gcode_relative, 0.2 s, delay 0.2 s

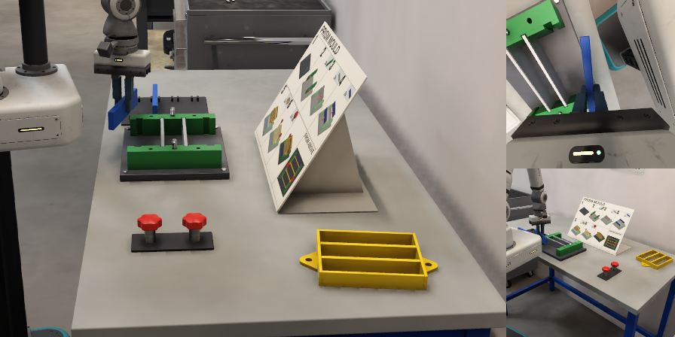R 43 319 100, 1 -2 -100, -46 -89 1, 12. Base. Camera 1758 26 693, -87 30 -39, 32 95 2

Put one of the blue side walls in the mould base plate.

G91 G1 X-0.7 Y0.5 Z-0.1 A0.0 B0.0 C0.0 S0.0
M100 (base) 35.0 3.3 3.2
